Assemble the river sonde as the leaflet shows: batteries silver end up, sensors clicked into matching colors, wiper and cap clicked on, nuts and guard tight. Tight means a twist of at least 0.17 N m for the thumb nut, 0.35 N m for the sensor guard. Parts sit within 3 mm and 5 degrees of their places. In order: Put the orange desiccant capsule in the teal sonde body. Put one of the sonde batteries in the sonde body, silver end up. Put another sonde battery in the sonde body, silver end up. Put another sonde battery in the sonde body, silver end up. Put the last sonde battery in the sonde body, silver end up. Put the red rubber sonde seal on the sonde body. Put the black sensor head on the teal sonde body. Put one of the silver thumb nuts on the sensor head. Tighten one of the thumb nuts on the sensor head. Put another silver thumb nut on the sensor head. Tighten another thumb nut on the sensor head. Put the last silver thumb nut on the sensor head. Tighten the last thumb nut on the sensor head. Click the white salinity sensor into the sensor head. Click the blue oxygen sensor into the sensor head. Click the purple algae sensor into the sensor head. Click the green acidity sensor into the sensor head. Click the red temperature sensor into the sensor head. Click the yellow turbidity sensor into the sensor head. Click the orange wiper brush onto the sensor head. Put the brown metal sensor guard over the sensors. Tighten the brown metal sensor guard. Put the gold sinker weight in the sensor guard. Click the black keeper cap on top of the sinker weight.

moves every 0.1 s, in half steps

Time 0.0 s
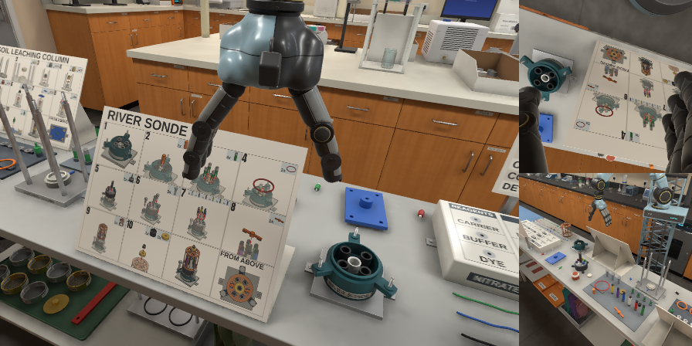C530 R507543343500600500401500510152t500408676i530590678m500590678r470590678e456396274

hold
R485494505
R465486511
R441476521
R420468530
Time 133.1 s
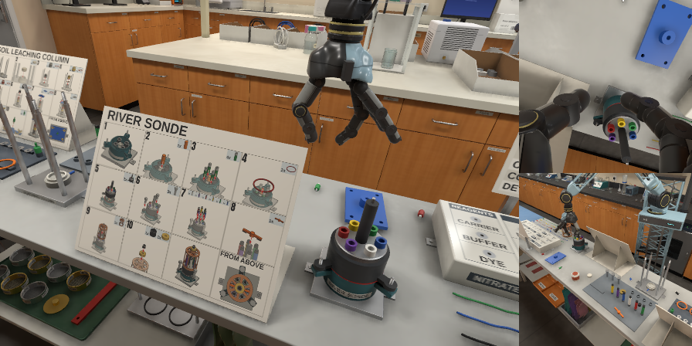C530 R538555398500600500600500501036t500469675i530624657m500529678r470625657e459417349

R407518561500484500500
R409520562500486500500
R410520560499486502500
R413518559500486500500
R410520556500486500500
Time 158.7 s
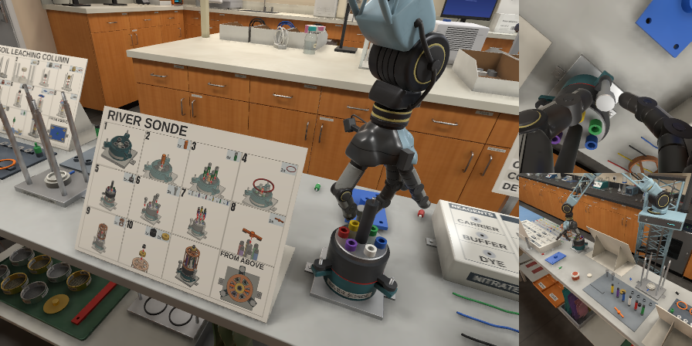C530 R559582373500600500594501533032t500472676i530625657m500526678r470622660e484431339

hold
R500500500t500503500m500497500r500503497
Rt500507500m500493500
Rt500510500m500490500
Rt500502499m500497499
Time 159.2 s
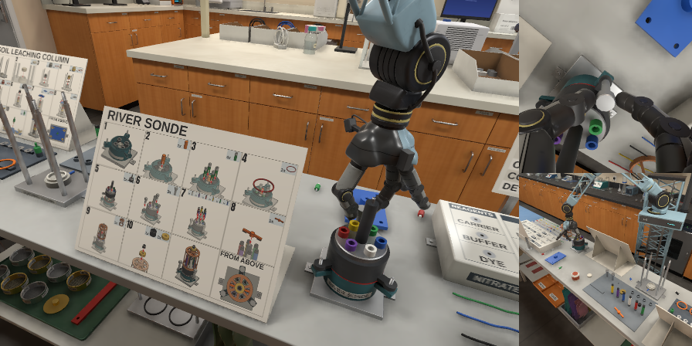C530 R559582373499600500594501533022t500477676i530625657m500521678r470621661e484431339

Rt500505498i500496504m500491497r500501499
Rt500510496i500493506m500483493r500498502
Rt500513495i500493506m500480492r500494505
Ri500492506r500493505
R498498499500514500500t500513495i500492506m500480492r500492506
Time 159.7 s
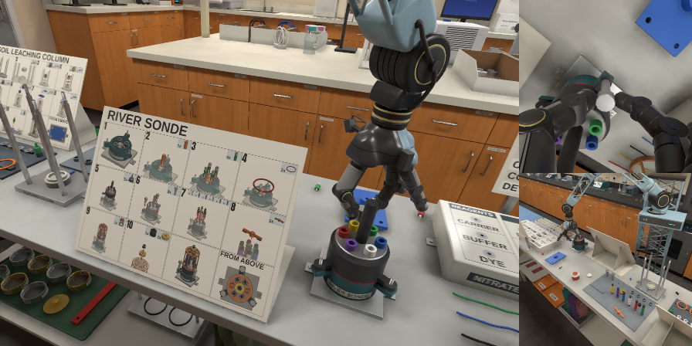C530 R559583373499600500595501533019t500478675i530618663m500520678r470616664e484431339

R498498499500538500500i500492506
R500498500498554499500i500492505r500494504
R500498500498560499500t500512496i500492505r500497502
R500498500500562500500
R498498499501562498500i500493504r500498501
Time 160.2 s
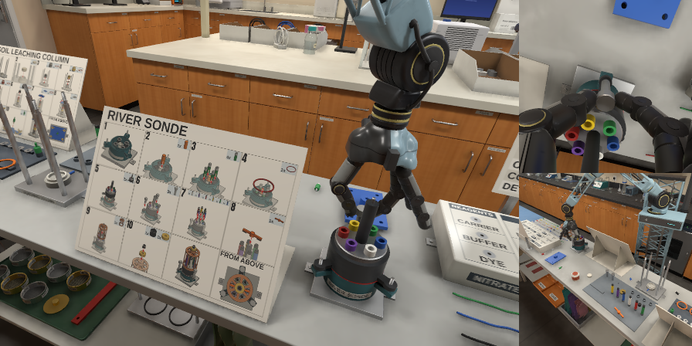C530 R559583372499600500599501487019t500478675i530605672m500520678r470608670e481432345

R498498499501560498500
R498498499500560500500
R500498500500560500500i500497501r500497502
R500498500500560500500
R498498499500546500500i500497501
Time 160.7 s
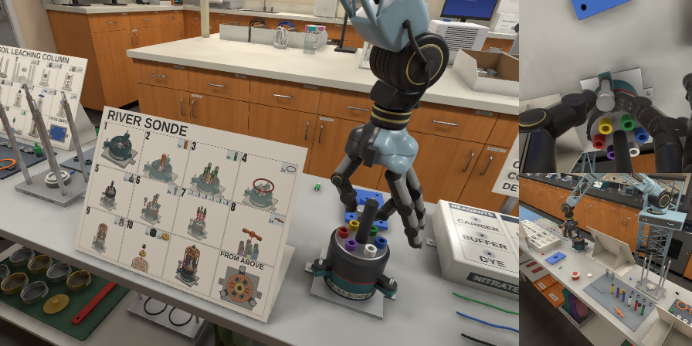C530 R559583372500600500578500437019t500478675i530598675m500520678r470604673e477434351

R499498502500524500500i500496501
R500498500r500501499
hold
Rr500500499
Rt500506498m500490497r500499500
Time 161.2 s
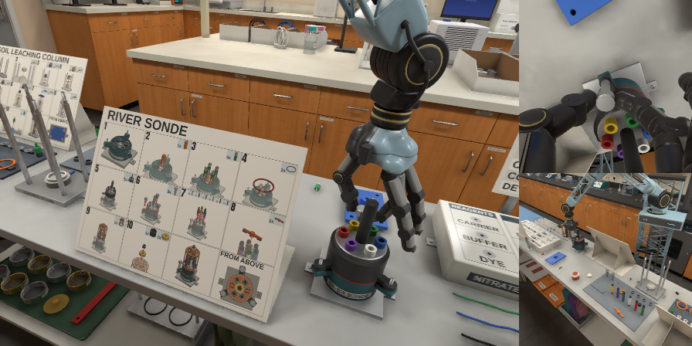C530 R559583372500600500570500429019t500478675i530594676m500520678r470603673e476435353

Rt500501500m500499500r500500501
Rt500499500m500501500
R500500500
Rt500499499m500500499
Rt500499500i500502499m500501500r500501499
Rt500496500m500503500r500501499
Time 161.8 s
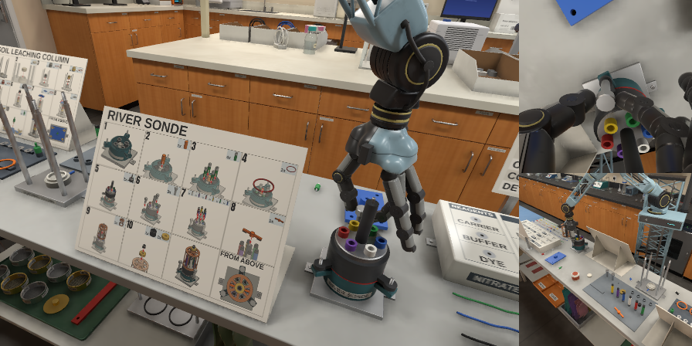C530 R559583372500600500570500429023t500476675i530594676m500522678r470603673e476435353

Rm500503500
Ri500506497r500504497
Ri500514493r500512492
R498500499500478500500i500521488m500501500r500513491
R498500499500438500500i500516490r500512491
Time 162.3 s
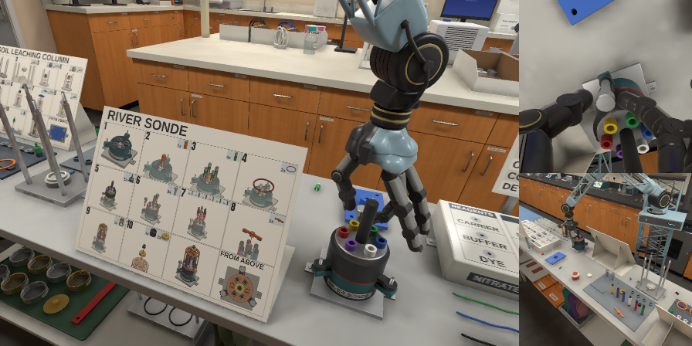C530 R559583372500600500571500430029t500472676i530605671m500525678r470612667e476434352

R501500498500408500500i500513491r500509493
R500500500500398500500i500509493r500507494
R500500500500398500500i500506495r500504496
R500498500500400500500
R501498498500422500500i500503498r500504497
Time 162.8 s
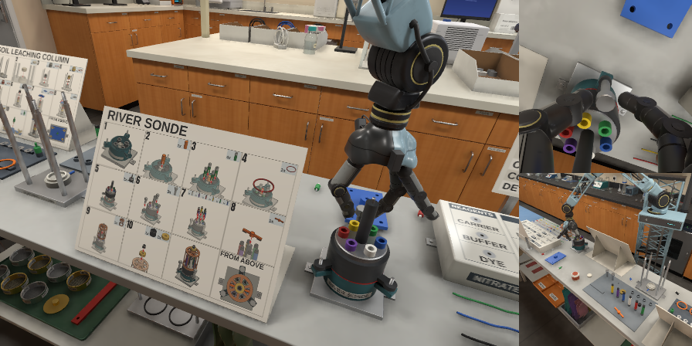C530 R559583372500600500600500507030t500472676i530622659m500526678r470621660e482431342

R500498500500460500500i500503497r500503497
Ri500502498r500503497
hold
Rr500501499
Rt500503500m500497500
